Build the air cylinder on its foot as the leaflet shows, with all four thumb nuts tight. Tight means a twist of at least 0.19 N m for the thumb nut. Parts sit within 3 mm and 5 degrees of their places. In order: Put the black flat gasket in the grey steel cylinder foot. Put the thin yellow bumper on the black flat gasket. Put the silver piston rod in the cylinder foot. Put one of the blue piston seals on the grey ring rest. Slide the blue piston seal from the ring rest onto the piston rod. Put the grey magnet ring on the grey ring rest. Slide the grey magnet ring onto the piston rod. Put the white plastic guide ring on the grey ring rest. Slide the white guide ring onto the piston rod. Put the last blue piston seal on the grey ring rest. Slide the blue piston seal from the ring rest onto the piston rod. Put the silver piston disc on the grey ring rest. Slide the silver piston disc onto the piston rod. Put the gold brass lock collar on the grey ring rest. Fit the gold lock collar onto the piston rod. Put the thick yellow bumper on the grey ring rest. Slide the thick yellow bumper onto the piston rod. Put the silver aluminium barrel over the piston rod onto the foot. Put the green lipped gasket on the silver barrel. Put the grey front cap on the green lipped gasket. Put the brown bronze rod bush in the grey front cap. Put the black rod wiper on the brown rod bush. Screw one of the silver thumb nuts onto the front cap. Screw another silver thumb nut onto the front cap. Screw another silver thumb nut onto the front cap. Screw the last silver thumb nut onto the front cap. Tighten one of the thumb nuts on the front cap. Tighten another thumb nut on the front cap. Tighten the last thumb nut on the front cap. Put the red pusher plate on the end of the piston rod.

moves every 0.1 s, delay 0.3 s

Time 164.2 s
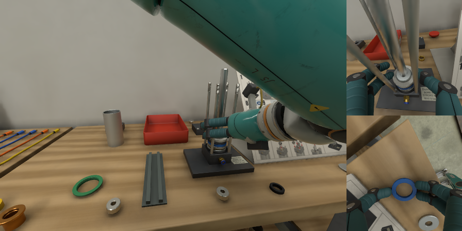C517 R638559323499600500463500407043t500467631i512525631m488529630e628479252 L526537328475551583597521516046t500530646i512462647m488471648e476470267 E491517

Rt500504498i500499499m500497499
R501500500i500498499
Ri500497499
Rm500499500
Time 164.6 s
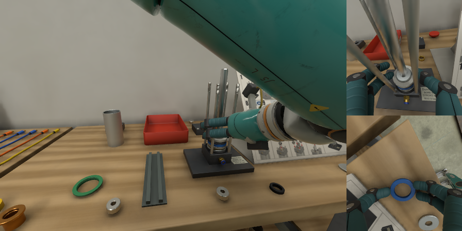C517 R638559323499600500463500407042t500467631i512524631m488528630e628479252 L526537328475551583597521516046t500530646i512462647m488471648e476470267 E491517

hold
hold
hold
hold
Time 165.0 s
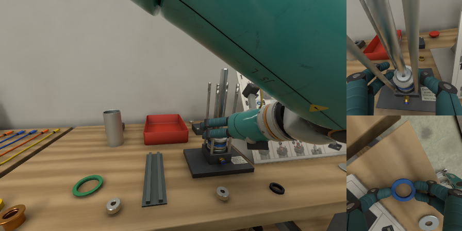C517 R639559323499600500463500407040t500468630i512524631m488526630e628479252 L526537328475551583597521516046t500530646i512462647m488471648e476470267 E491517

R500500500500499499500
Ri500496498
hold
hold
R500496500 L500499500t500501500m500506499
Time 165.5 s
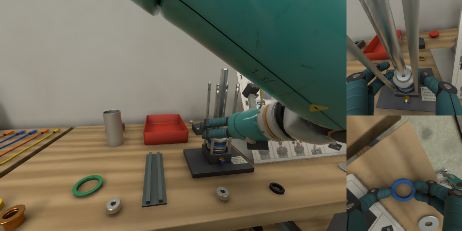C517 R639559323500600500464500407040t500468630i512524631m488526630e628479252 L526537328475551583597521516046t500530646i512462647m488471648e476470267 E491517

R499492500 L500499499t500499500m500501500
R499488500 L499499499t500501500i500498500m500498500
R499485500 L499499499t500502500i500497500m500497500
R499483499 L500498496t500503500i500495500m500496500
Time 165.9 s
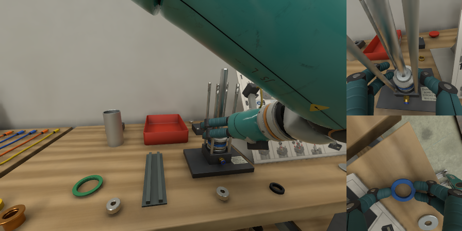C517 R638557323500600500464500407040t500468630i512524630m488526630e628478251 L526537328475551583597521516048t500531646i512462647m488471648e476470267 E491517

R498482498 L502497492t500509499i500492500m500489499
R498479498 L503496490t500514499i500488500m500485498
R496477498 L503495488i500492500m500489498
R493477496 L504494486t500506500i500498500
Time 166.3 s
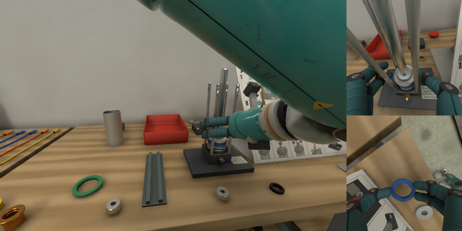C517 R638550322500600500464500407040t500468630i512524630m488526630e629474250 L526536326475551583597521516057t500535646i512457647m488465648e476469267 E491517

R491476494 L504493485i500503500
R488475494500501501500 L505492483i500505500
R486475493500502501500 L506491481
R483474492500504500500 L507492479
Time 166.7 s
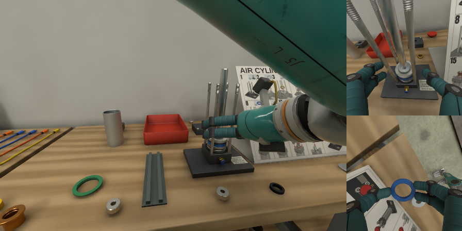C517 R635540321500600500464500407040t500468630i512524630m488526630e631469247 L528533320476551583597521516076t500546645i512451647m488455647e477467267 E491517

R480473490500506500500 L507495477500501500500
R477473489499507500500 L509502474501503500500m500501500
R474472489499508500500 L510508473502505500500
R471473488500509501500 L510512474502506500500
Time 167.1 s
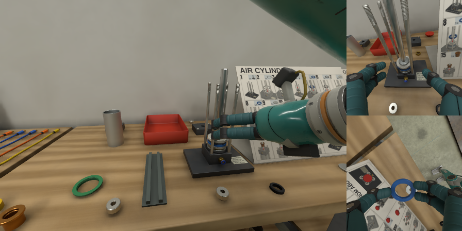C517 R628529317500600501458501409040t500468630i512524630m488526630e632462242 L530530311476551583597521515075t500546646i512454647m488454646e479464266 E491517

R468473488500509501500 L509513476502505499500
R464472488500510500500 L507512479502504499500
R461471488499511500500 L505510483502503500500
R457473488499512501500 L503505491501502500500
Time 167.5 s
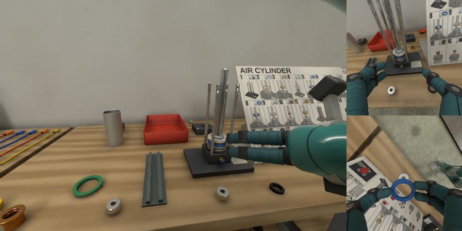C517 R615517312500600501447501415040t500468630i512524630m488526630e632456239 L535534300483548586598519508074t500546646i512455647m488455646e483466264 E491517

R454476488500513501500
R452478490500514500500
R450479492499514500500e491502523
R449483494499515501500e488504528
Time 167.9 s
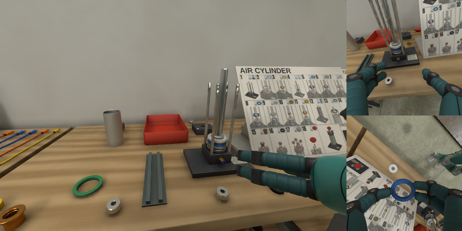C517 R597505306500600501433501426040t500468630i512524630m488526630e631455240 L536537295486547587598519505074t500546646i512455647m488455646e485468262 E491517

R449486495500515501500
R449489496500515501500
R448493497499515501500
R448497499499515500500
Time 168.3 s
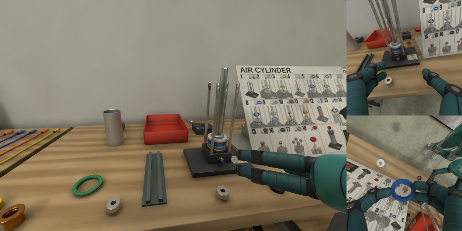C517 R575497303500600501418501443040t500468630i512524630m488526630e626456252 L536537295486547587598519506074t500546646i512455647m488455646e485467262 E491517

R448499501500515500500e470495533
R446504503500515501500e466491531
R444508505500516501500e463491531
R445513508500515500500e460496530
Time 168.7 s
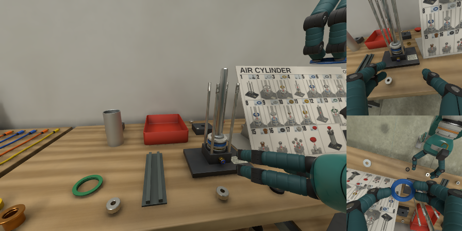C517 R552495303501600500407501462040t500468630i512524630m488526630e614457268 L536537295486547587598519506074t500546646i512455647m488455646e485467262 E491517

R449513509500515500500
R454513509501514501500
R458517509500513501500
R461517511500513501500
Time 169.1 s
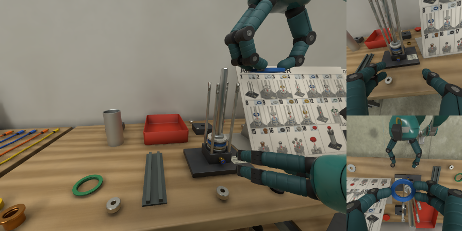C517 R528499306501600500401501484040t500468630i512524630m488526630e597455281 L536537295486547587598519506074t500546646i512455647m488455646e485467262 E491517

R465518512501512501500
R472518511501509500500e475501509
R479515508500507500500e480477502
R483514508500506501500e481460496
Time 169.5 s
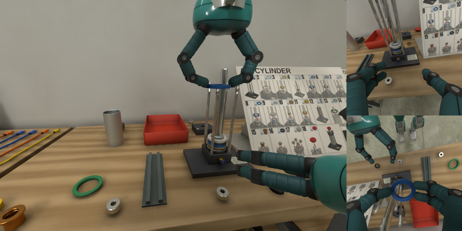C517 R511507311500600500400500504040t500468630i512524630m488526630e582459288 L536537295486547587598519506074t500546646i512455647m488455646e485468262 E491517

R481515509501507501500e474456493
R477521511500508501500e463464494
R476524512500509500500e458475496
R478524513501509500500e460486497
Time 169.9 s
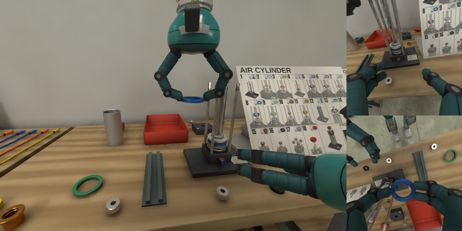C517 R502514314500600500401500514040t500468630i512524630m488526630e571445288 L536537295486547587598519506074t500546646i512455647m488455646e485467262 E491517

R481524512501508500500i500496498e464495498
R483524511501507501500e467501499
R484526510500507501500e471507500
R486525510500506500500e474512501
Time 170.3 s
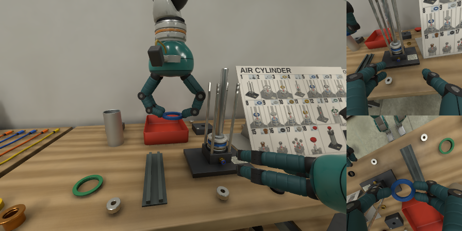C517 R493524320500600500404500527040t500468630i512524630m488526630e553438287 L536537295486547587598519506074t500546646i512455647m488455646e485467262 E491517

R488524509500506500500e478513501
R490523507500505500500e481513501
R492522506501505500500e483513501
R494520506501504500500e486512500
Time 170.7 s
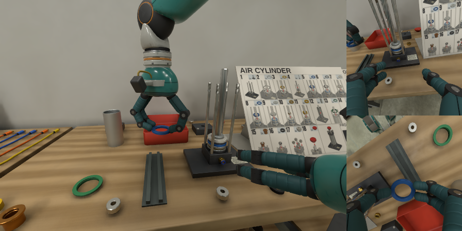C517 R486535324500600500407500536040t500468630i512523630m488526630e542443287 L536537295486547587598519506074t500546646i512455647m488455646e485467262 E491517

R496519505500504501500e488512500
R497520504500504500500e490512501
R497517504501503500500e491511500
R498517502500502500500e492510500
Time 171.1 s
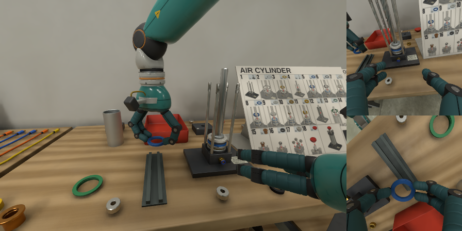C517 R484545327500600500409500542040t500468630i512523630m488526630e535449287 L536537295486547587598519506074t500546646i512455647m488455646e485467262 E491517

R498512502
R499514499500501500500
R500510500
R501509500
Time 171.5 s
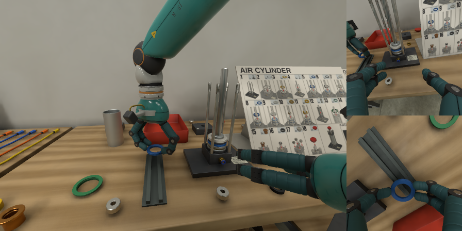C517 R483552328500600500411500545040t500468630i512523630m488526630e531454287 L536537295486547587598519506074t500546646i512455647m488455646e485467262 E491517

R500506500
R500502500
hold
R500500500
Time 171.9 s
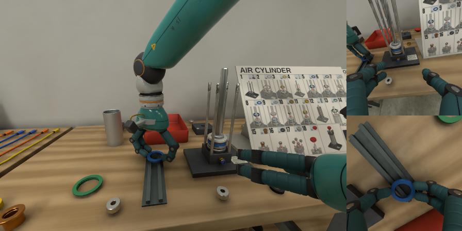C517 R482555328500600500411500546040t500468630i512523630m488526630e531456288 L536537295486547587598519506074t500546646i512455647m488455646e485467262 E491517

Rt500502500i500497499 Lm500501500
Rt500501500i500498499 Lt500495500i500505500m500505500
Rt500499500i500501500
Rt500499501i500502500m500502500 Lt500495500i500505500m500505500
Rt500497504i500503500m500503500 Li500502500
Rt500498503i500508502m500506502 Lt500489498i500508499m500508499
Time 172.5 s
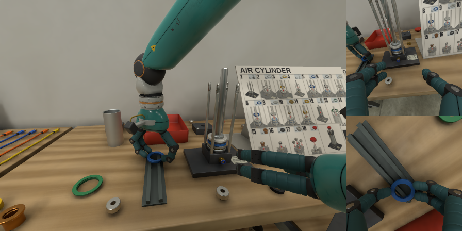C517 R482555328500600500411500546040t500467630i512523630m488526630e531456288 L536537295486547587598519506070t500544646i512457647m488458646e485467262 E491517

Rt500500499i500508502 Lt500496500i500503500m500503500
Rm500504502 Lt500501500i500501500m500499500
hold
hold
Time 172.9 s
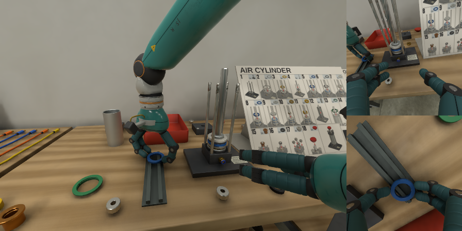C517 R482555328500600500411500546047t500465633i512529631m488530631e531456288 L536537295486547587598519506055t500536645i512463646m488464646e485467262 E491517

Li500499500
hold
hold
R501498500
R501493500
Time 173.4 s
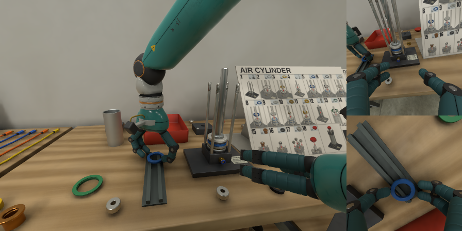C517 R482555328500600500411500546049t500466631i512533632m488532632e531456288 L536537295486547587598519506060t500539645i512462646m488462646e485467262 E491517

R500489500
R500487501
R500486500
R499484499
R500481497
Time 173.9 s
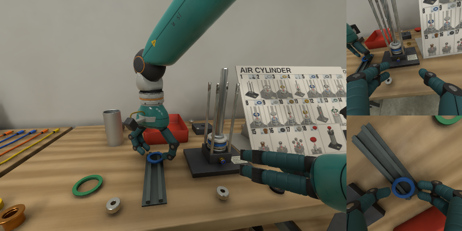C517 R483552328500600501411500546049t500466631i512533632m488532632e532453287 L536537295486547587598519506060t500539645i512462646m488462646e485467262 E491517

R503478497500498500500
R505475496500497500500
R507475495500496500500
R511474494499496500500
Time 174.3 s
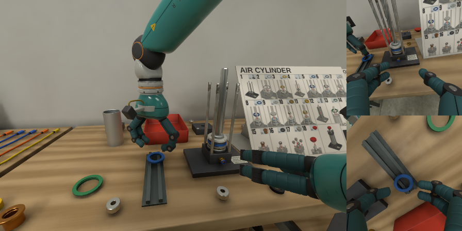C517 R483544327500600501411500546049t500466631i512533632m488532632e533447286 L536537295486547587598519506060t500539645i512462646m488462646e485467262 E491517

R514474492499496500500
R516474491500495500500
R519475490500494500500
R524476489500494499500
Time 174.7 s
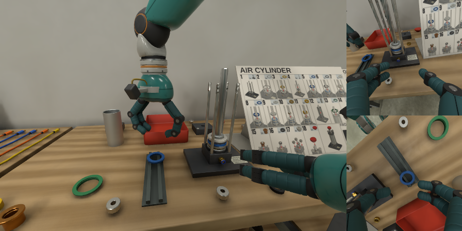C517 R487533325500600500409500540049t500466631i512533632m488532632e540437284 L536537295486547587598519505060t500539645i512462646m488462646e485467262 E491517

R529477487499493499500
R534479486499492500500
R537481485500492500500
R540484486500492500500
